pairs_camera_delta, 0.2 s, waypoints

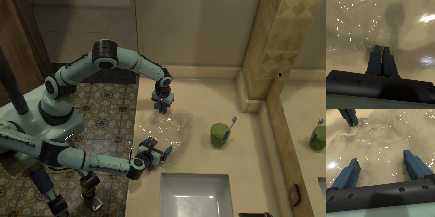R -16 161 1376, 41 -31 86, 88 36 -29, 93. L -1 9 1509, -1 64 77, -89 -36 29, 8. Camera 1961, 1 -64 -77

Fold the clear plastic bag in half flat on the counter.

R: position x=+4 y=-9 z=-7 rotation rx=+0.0 ry=+0.3 rz=+0.4 grip=-1 | L: position x=+0 y=+1 z=+3 grip=-3
